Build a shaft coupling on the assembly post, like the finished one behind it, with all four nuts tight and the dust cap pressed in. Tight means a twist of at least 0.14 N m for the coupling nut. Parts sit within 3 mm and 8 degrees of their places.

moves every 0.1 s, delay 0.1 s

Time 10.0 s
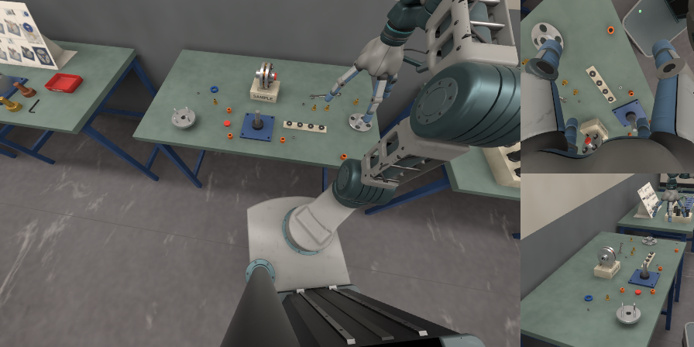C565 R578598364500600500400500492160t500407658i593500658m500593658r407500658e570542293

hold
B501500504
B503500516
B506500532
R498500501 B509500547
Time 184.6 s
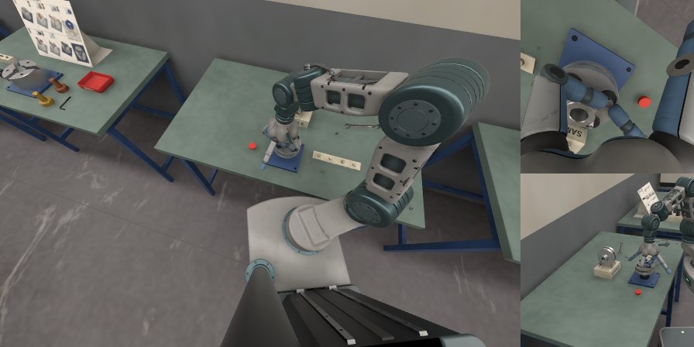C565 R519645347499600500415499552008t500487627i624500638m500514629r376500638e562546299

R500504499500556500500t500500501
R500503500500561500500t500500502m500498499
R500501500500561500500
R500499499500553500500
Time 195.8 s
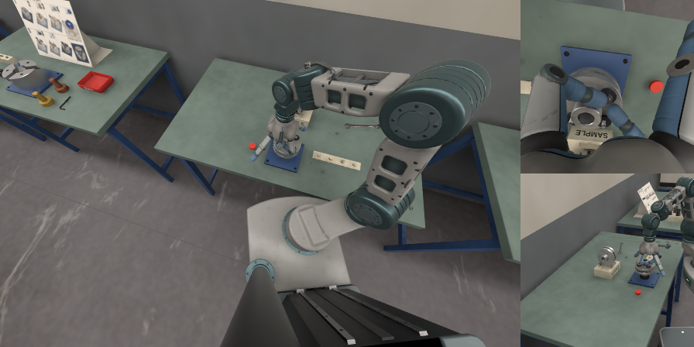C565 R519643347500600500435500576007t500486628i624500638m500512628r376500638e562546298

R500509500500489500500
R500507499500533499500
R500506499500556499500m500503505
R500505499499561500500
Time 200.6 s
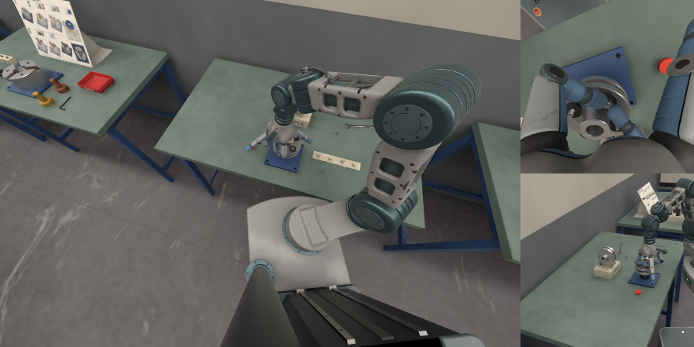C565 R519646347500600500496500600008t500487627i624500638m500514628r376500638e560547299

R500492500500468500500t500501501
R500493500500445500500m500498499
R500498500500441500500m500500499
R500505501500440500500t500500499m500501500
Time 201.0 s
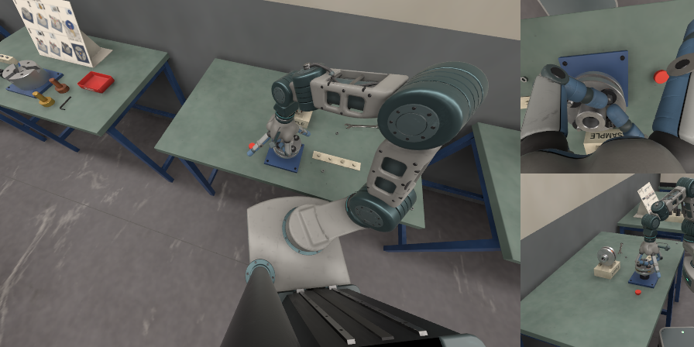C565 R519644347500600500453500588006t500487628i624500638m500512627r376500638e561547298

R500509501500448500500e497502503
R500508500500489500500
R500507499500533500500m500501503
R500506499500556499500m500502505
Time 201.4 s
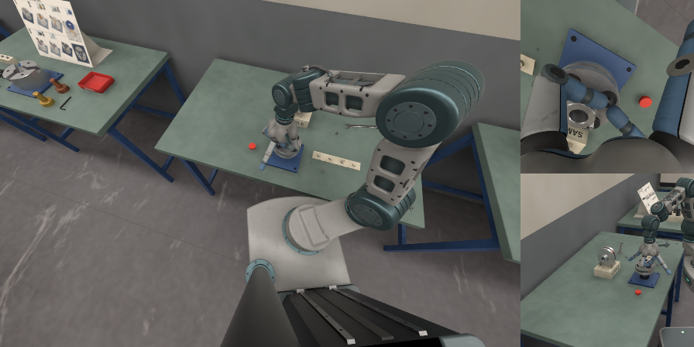C565 R519646347499600500428499570005t500487626i624500638m500511623r376500638e561547299

R500505499499561499500t500499501m500503506
R500504500499562500500t500499502m500504507
R500501500500553500500m500504508e499504496
R500497500500512500500m500505509
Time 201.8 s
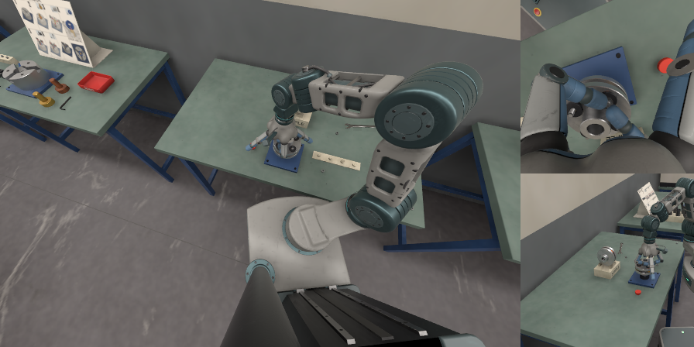C565 R519646347500600500504500600005t500487627i624500638m500511624r376500638e561547298

R500493500500468500500t500500502m500506509
R500495501500446500500t500501500
R500499500500441500500m500503503
R499504500500440500500t500500499m500499497
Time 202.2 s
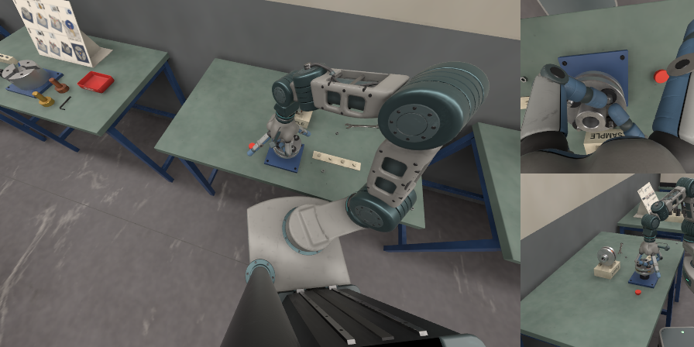C565 R519644347500600500444500583010t500487628i624500638m500516632r376500638e562546298

R500509500500448500500m500497495
R500509500500489499500e496503501
R500506500500533499500e496505498
R500504499500556500500
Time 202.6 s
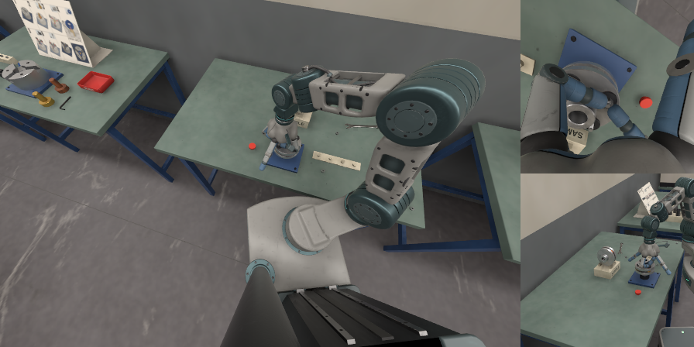C565 R519646347500600500428500570008t500487627i624500638m500514628r376500638e561547299

R500503500500561500500
R500501500500562500500m500498500
R500499499500553500500m500499500
R500495500500512500500t500501499i499500501m500497497r501500501
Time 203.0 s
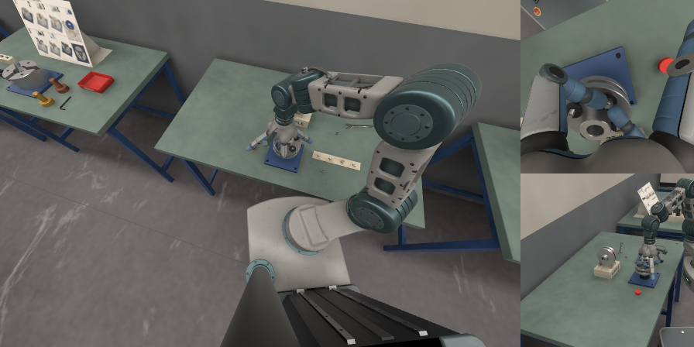C565 R519646347500600500504500600008t500487627i624500638m500514628r376500638e561547298

R500492500500468500500i496500503r504500503
R500493500500445500500t500502499i495500505r505500505e502498498
R500498500500440500500t500500501i501500499m500501502r499500499
R500504500500440500500
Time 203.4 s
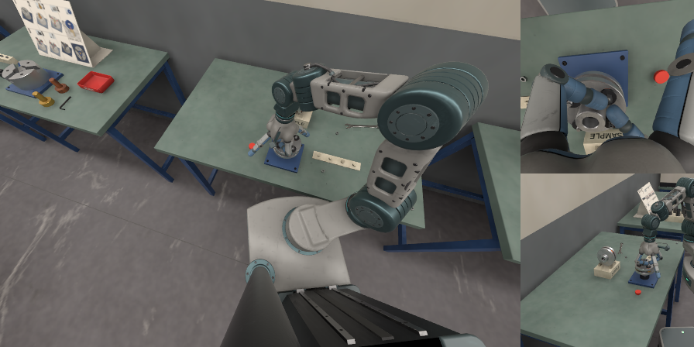C565 R519644347500600500453500588004t500488626i620500641m500511625r380500641e561547298

R499509501500449500500
R499509500500489500500
R500507499500533499500
R500506499499556499500t500500501m500502504e496506498
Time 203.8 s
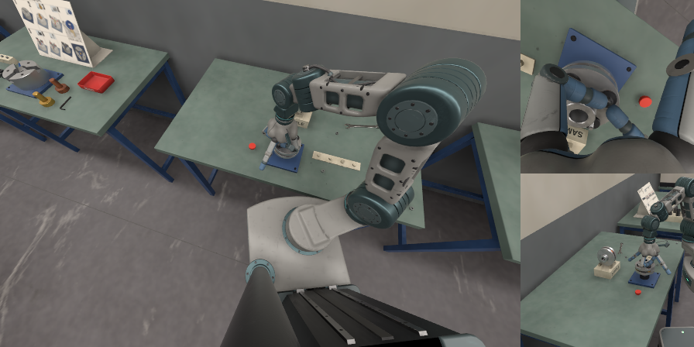C565 R519646347499600500422499562005t500487627i624500639m500511624r376500639e561546300

R500506499499561500500m500503506
R500504499500562500500
R500502500500557500500m500504507
R500502500500537500500t500499502m500505508
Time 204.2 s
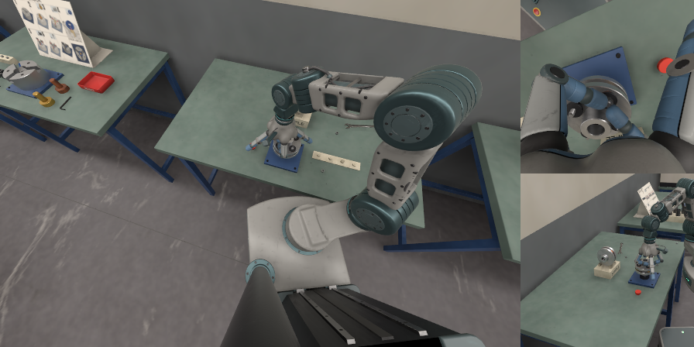C565 R519646347500600500497500600004t500487627i624500639m500511624r376500639e560548298

Rm500505509
Rm500506509
hold
R500503500499497499500m500507509
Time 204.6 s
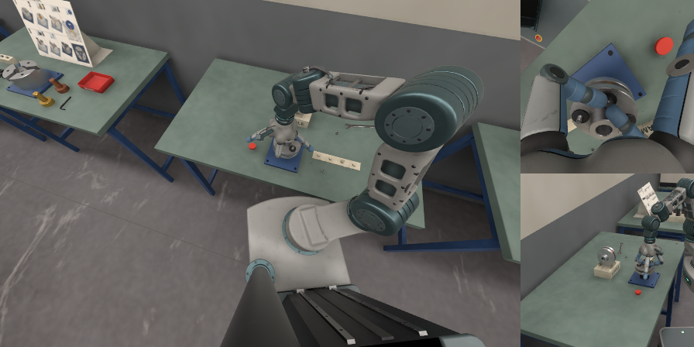C565 R519645347500600501518499598005t500487628i624500639m500511625r376500639e561548298

R500499500499477499500m500508509
R500495500500454500500m500508510
R500495500500442500500t500500499m500508508
R500499500500440500500m500501501e500500501
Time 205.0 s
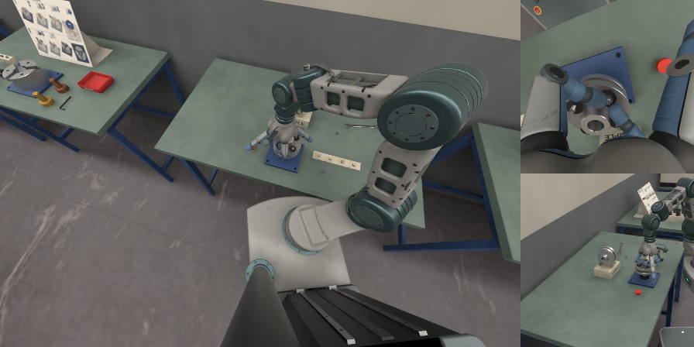C565 R519644347500600500474500596011t500486628i624500639m500516633r376500639e561547298

R500505500500441500500m500497495
R500509500500449500500m500495494
R500508501500489499500
R500506500500533499500m500497497
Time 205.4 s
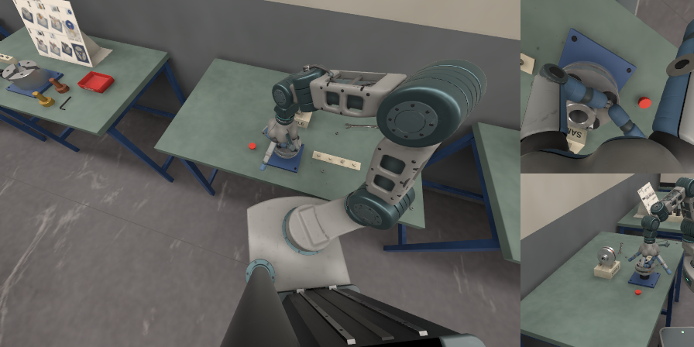C565 R519646347500600500417500556008t500486627i624500639m500514628r376500639e561547299

R500504499500556500500
R500503499500561500500t500501501e498504497
R500501499500562500500t500501500m500498499
R500500499500558500500t500501499i498500502m500497498r502500502
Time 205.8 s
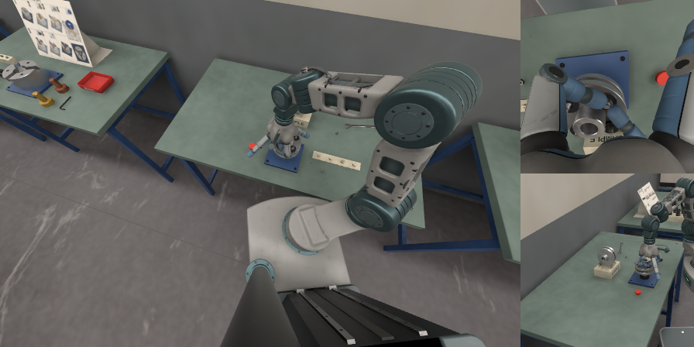C565 R519646347500600500475500597008t500487627i624500639m500513627r376500639e560547299

R500500500500537500500i496500504r504500504
Ri495500505r505500505
Ri495500504r505500504
hold
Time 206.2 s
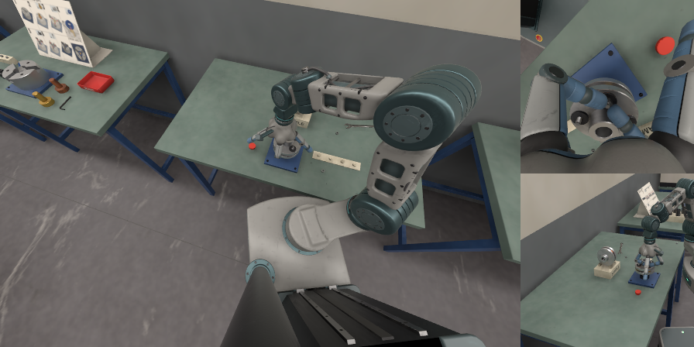C565 R519646347500600500518500598008t500487626i619500643m500513627r381500643e560548298

Rt500501500
R500500500i498500501m500498499r502500501
R500496500500495500500i501500500m500499500r499500500
R500493500500489500500t500499500m500501500
R500494500500486500500t500496500m500504500
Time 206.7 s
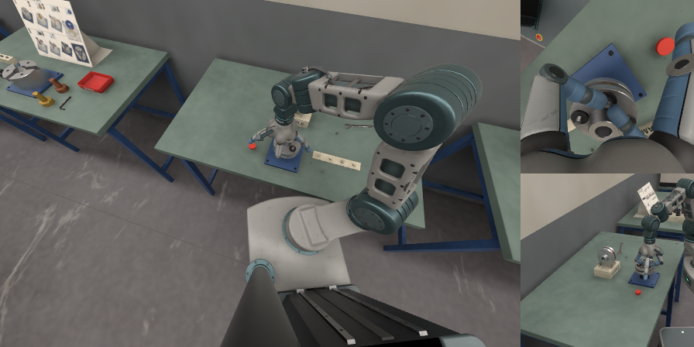C565 R519646347500600500515500599007t500487626i617500644m500513627r383500644e561547298

R500496500500487500500t500495500i502500498m500505500r498500498
R500498500500492500500t500496501i504500497r496500497
Ri505500496m500503501r495500496
Ri504500496r496500496
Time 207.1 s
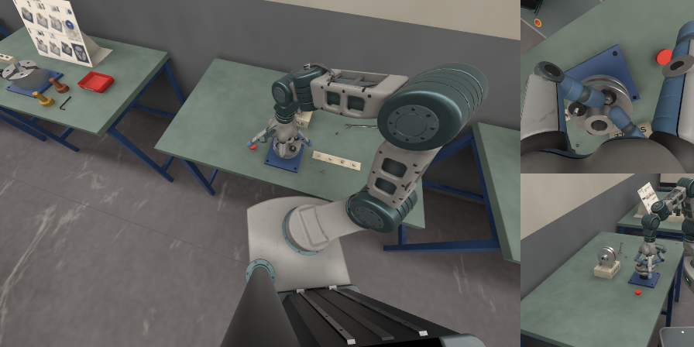C565 R519644347500600500498500600015t500483626i619500642m500517627r381500643e561547298

Ri503500497r497500497
R500498500t500497500m500503500
R500488500
R501477500500498500500
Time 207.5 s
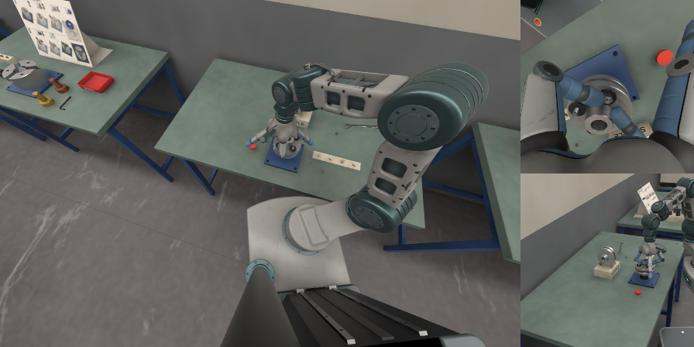C565 R519643347500600500498500600018t500481627i623500639m500519628r377500639e562547298

R509474501500489500500
R518479503500480500500
R531491504499472500500
R541503504499467499500
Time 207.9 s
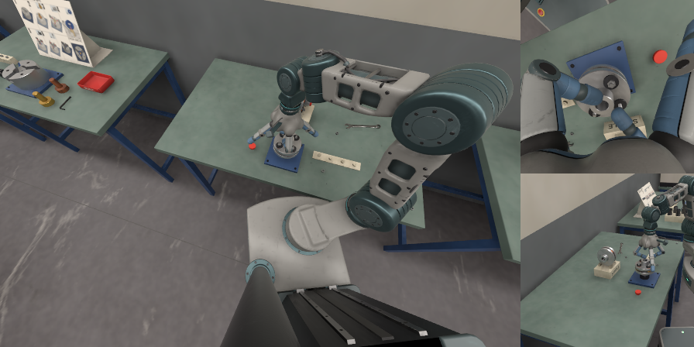C565 R524633348499600501478499597023t500479627i624500639m500521627r376500639e567544293

R545511503500465499500
R545514500500464500500
R544515493500464500500
R542516487500464500500
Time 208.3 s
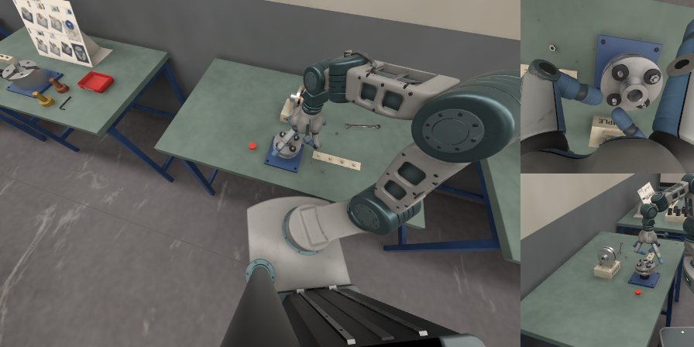C565 R543638348499600500432500573023t500479627i624500639m500521627r376500639e573543288

R539516479501464499500
R536516474501464499500
R532520472500465499500
R528525473500465499500
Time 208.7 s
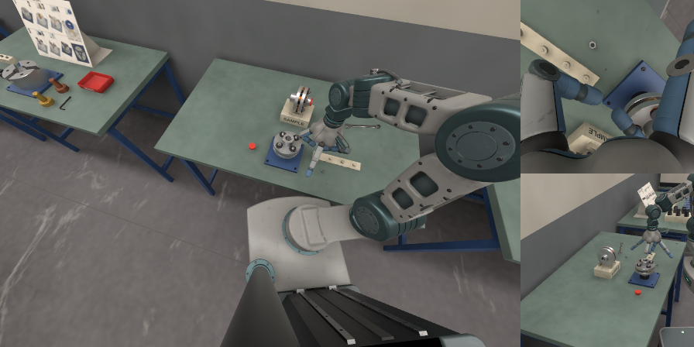C565 R558644340499600500406499535023t500479627i624500639m500521627r376500639e576542281

R521531479500465500500
R516535485500467500500e497504507
R509532492500473499500
R503525495500480499500
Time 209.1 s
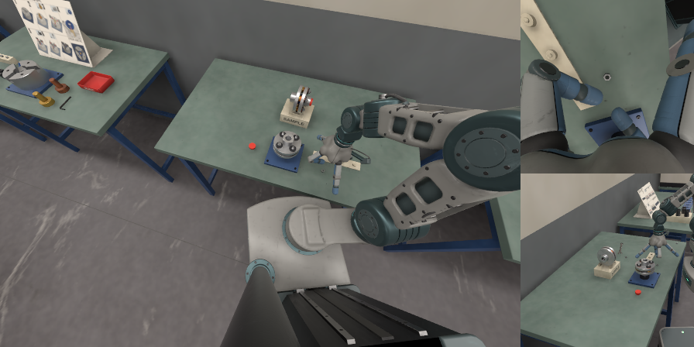C565 R568659331500600499402499480023t500479627i624500639m500521627r376500639e576544281

R501514499500489500500
hold
hold
hold
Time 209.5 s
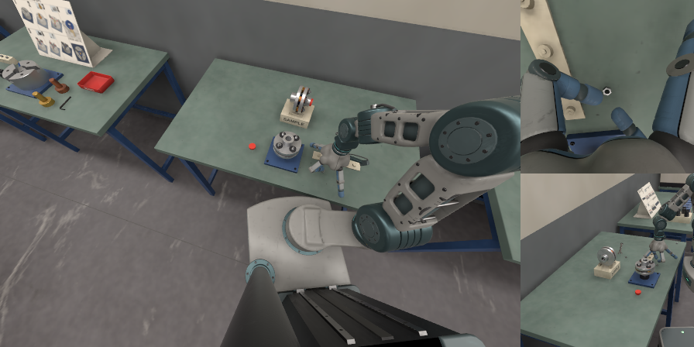C565 R568664330500600500406499466023t500479627i624500639m500521627r376500639e576544284

R499506501
R499513501
R499518501
R500518501e496509510
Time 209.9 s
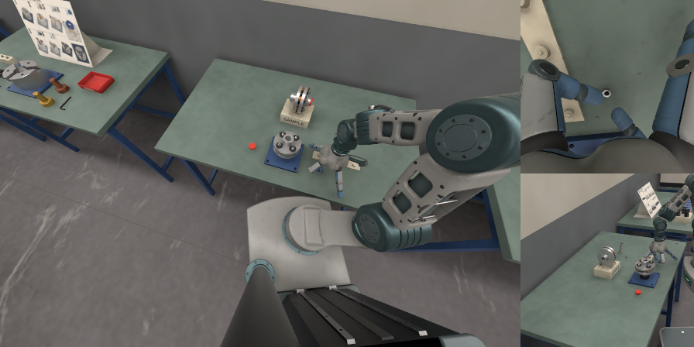C565 R568666330500600500406500467023t500479627i624500639m500521627r376500639e576545286

R500515500
R500512499i501500499r499500499
Ri501500499
R500508499500500500500i499500501r501500501
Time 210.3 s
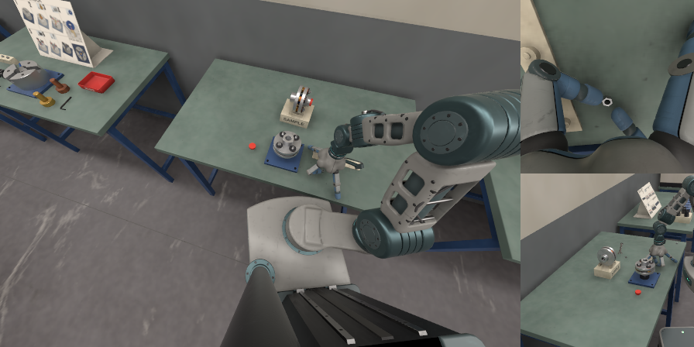C565 R568672331500600500406500467023t500479627i627500636m500521627r373500635e575548290

Rr503500503
Ri496500504
Rt500505500i495500505m500495500r505500505
Ri495500505r505500505
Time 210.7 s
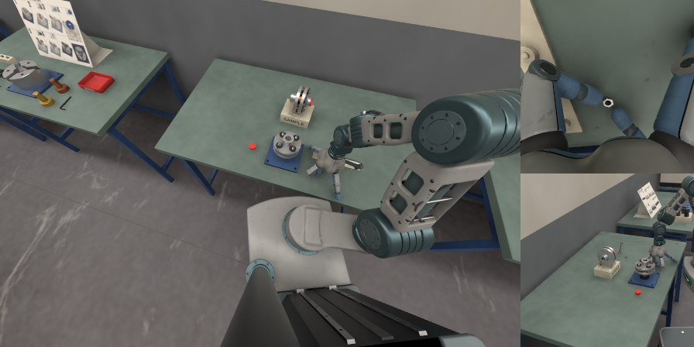C565 R568672331500600500406500467021t500480627i629500633m500520627r371500633e575548290

Rt500505500m500495500
Rt500505500m500495500
Rt500505500m500495500
Rt500505500m500495500
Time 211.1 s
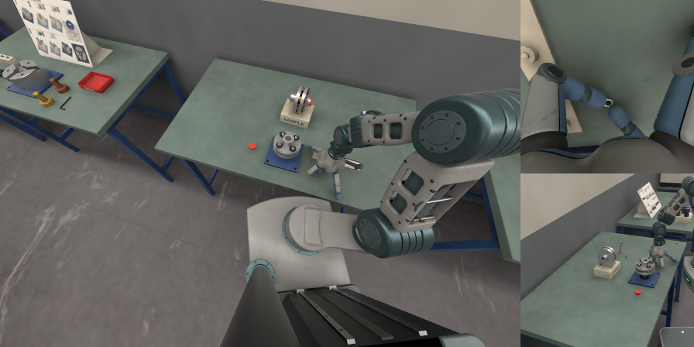C565 R568672331500600500406500467010t500486627i629500633m500515627r371500633e575548290

Rt500505500m500495500
Rt500500499m500499499
Rt500501498i494500506m500497497r506500506
hold
Rt500502499m500497498
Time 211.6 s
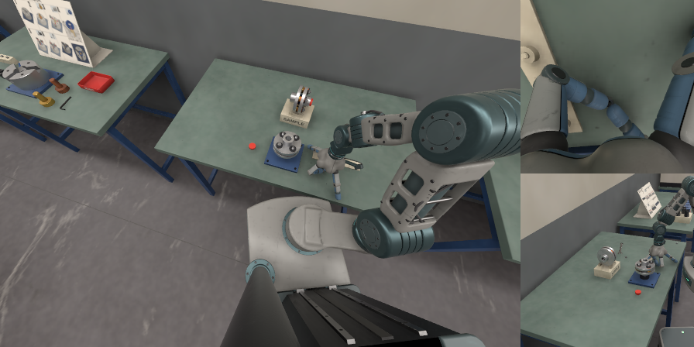C565 R568672331500600500406500467005t500488627i629500633m500512627r372500634e575548290

Ri493500507r507500507
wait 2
R500504499
R500501499
R500499499
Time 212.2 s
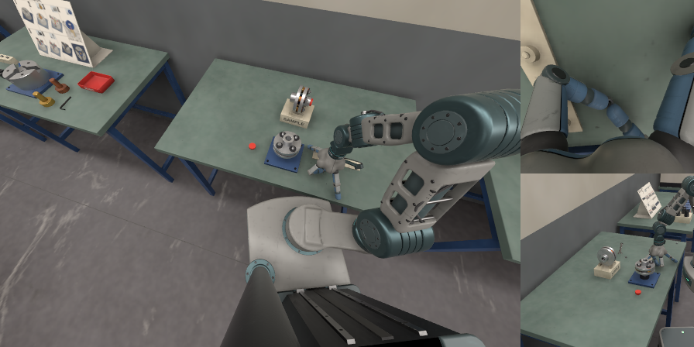C565 R568672331500600500406500467005t500489627i628500634m500512627r372500634e575548290

R500497499i493500507r507500507
R500494499i493500507r507500507
R500489499500501500500i493500507r507500507
R498476501500508500500i492500506r508500506
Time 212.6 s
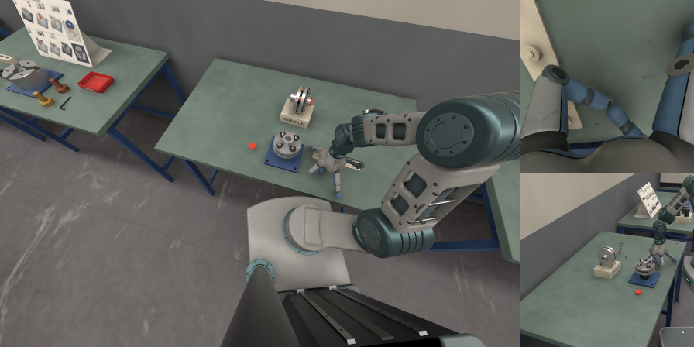C565 R568669331500600500405500467005t500489627i621500641m500512627r380500641e575547287

R495464504500516500500i492500506r508500506
R489457509500521500500i493500505r507500505
R482456515499523500500i493500505r507500505
R474460521499524500500i493500505r507500505
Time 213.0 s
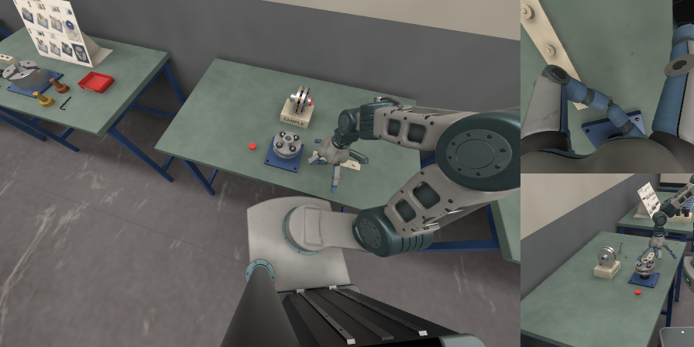C565 R565654333500600501400500490005t500489627i613500647m500512627r387500647e576544279

R469466526499524500500i493500505r507500504
R464473529499524500500e490504520
R462479531500524500500
R461484530500524500500i500500499r504500502
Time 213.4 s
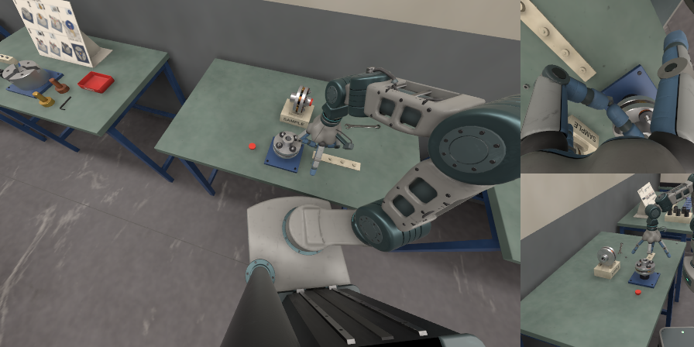C565 R549640346500600500404500530005t500489627i606500652m500512627r395500652e573544285

R463488529500521500500
R472495523500514501500
R481501515500506501500i496500502
R491503507
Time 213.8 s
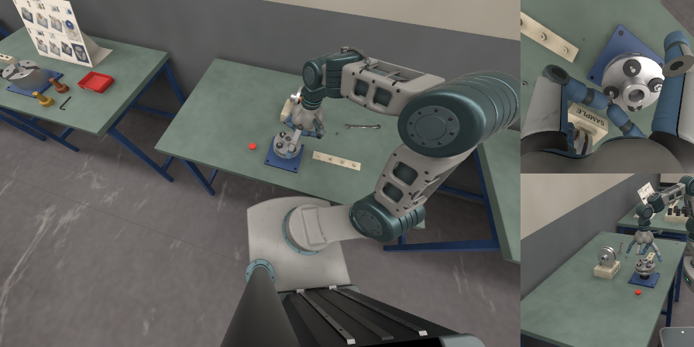C565 R538637355500600500413500549005t500489627i606500651m500512627r398500653e569546293

R497502503
hold
hold
R501504500i501500500r499500500
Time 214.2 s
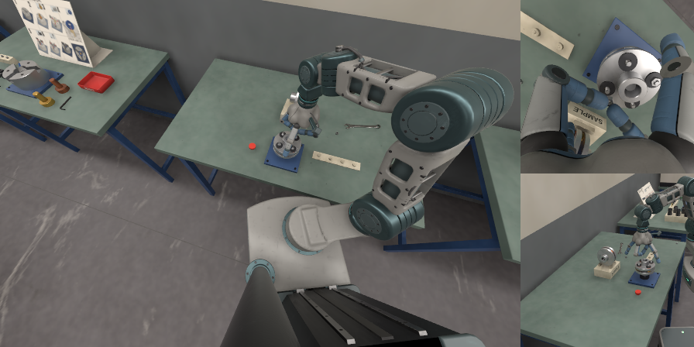C565 R536638356500600500413500550005t500489627i602500653m500512627r398500653e567547296

R501508500i502500499r498500499
R501509500t500501499i503500498r497500498
R500509500i504500498r496500498
R500508500i504500498r496500498
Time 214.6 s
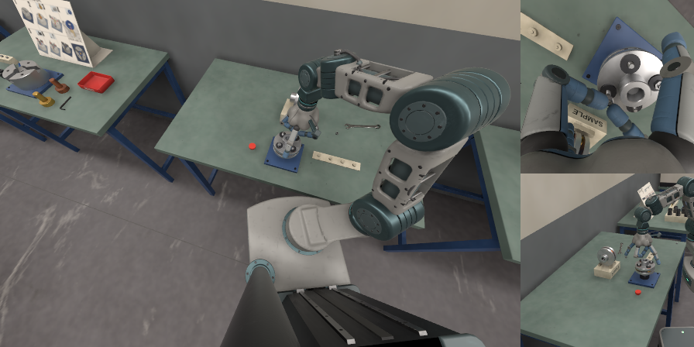C565 R537641356500600500413500549005t500489627i604500652m500512627r396500652e567547297

R500507500i504500498m500498498r496500498
R500506500i503500498r497500498
R500506500501504500500
R500504500500520500500r498500498
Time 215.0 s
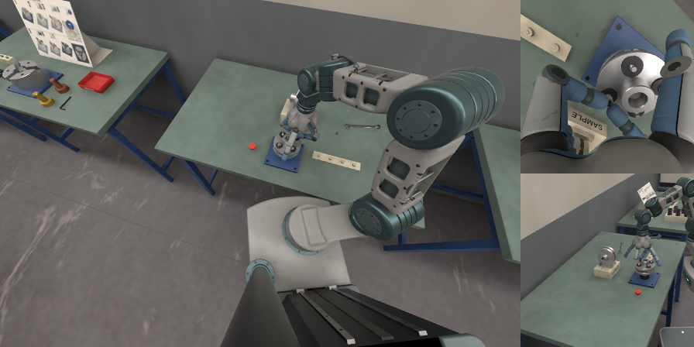C565 R537644356500600500414500551005t500488627i609500650m500512627r391500650e566548298

R500501500500538500500i501500499
R500500500500550500500i501500499e499503498
R500500500500555500500r499500499
R500500500500557500500
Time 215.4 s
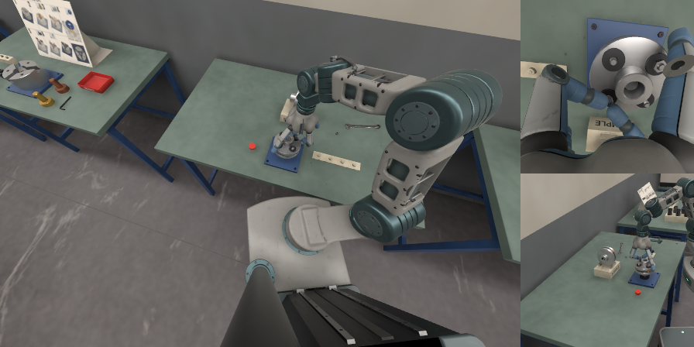C565 R537644356500600500464500593005t500488627i610500649m500512627r390500648e566548298

R500500501500553500500
R500500501500534500500
hold
hold
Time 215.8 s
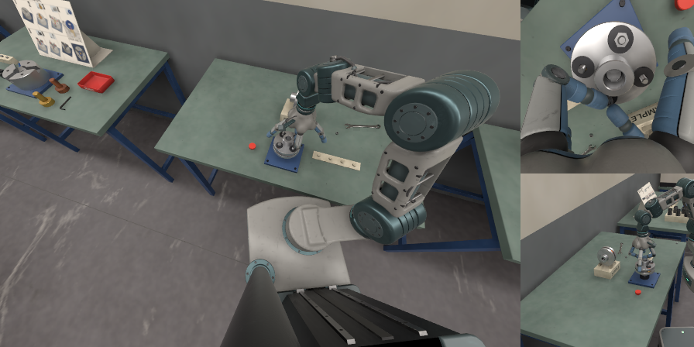C565 R537644356500600500515500599005t500488627i610500649m500512627r389500648e566549298

hold
R500497500500477500500t500501500m500499500
R499494500500453500500t500500499m500501500e501499497
R499495500500442500500t500499500e501499497
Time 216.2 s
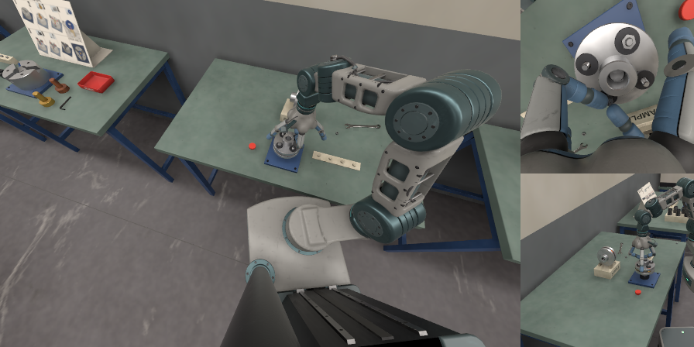C565 R537643356500600500482500598004t500489627i610500649m500512627r389500648e566548297

R500499499500442500500i506500496m500501500r495500496e500499500
R500505499500442500500i509500493r492500494
R500509500500450500500i510500492r490500493
R500509500500490500500i508500493r492500494
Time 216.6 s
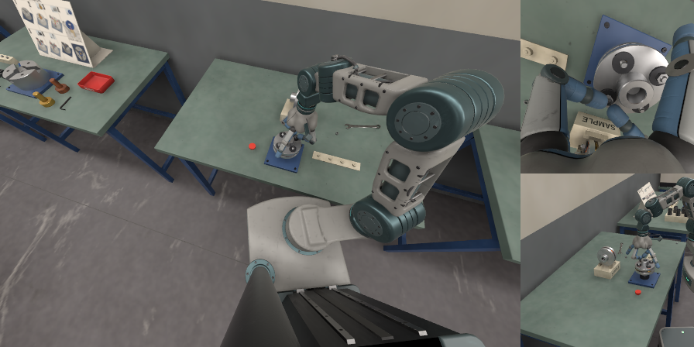C565 R536645356500600500416499554006t500487627i618500643m500513627r383500643e566548298

R500506500500534500500i505500496m500500501r494500496
R500505499500557499500e497504500
R500504499499561500500m500501503e498506499
R501503499499561500500e499505499
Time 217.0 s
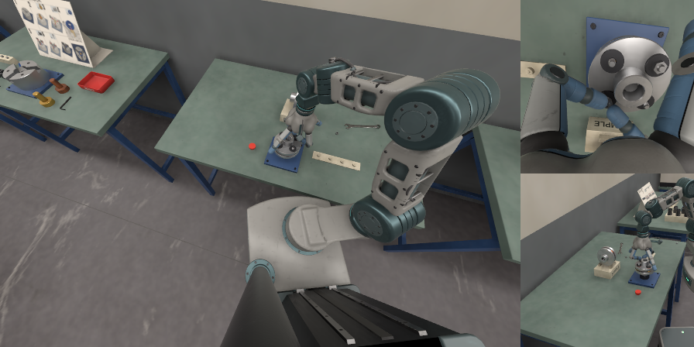C565 R536645356500600501455499589006t500487627i623500639m500512625r377500639e566548298

R501501499499553500500m500501504
R500496499500513500500t500499501
R500492500500468500500t500499501m500501504
R500493500500445500500t500500501
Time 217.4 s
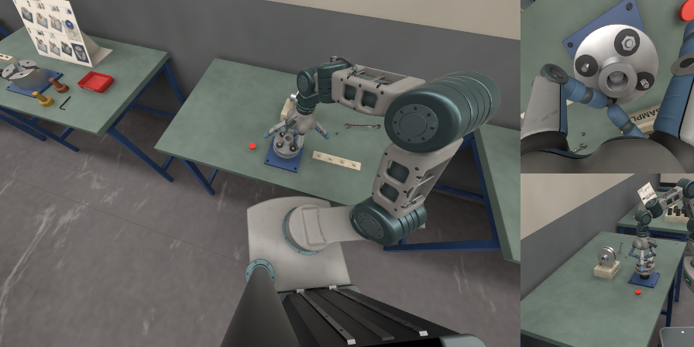C565 R536643356500600500484500599008t500487627i623500639m500513629r377500639e566548297

R500498500500440500500i501500499m500500499
R500505500500440500500t500501500r500500499
R500509500500448500500e497503503
R500509500500489499500
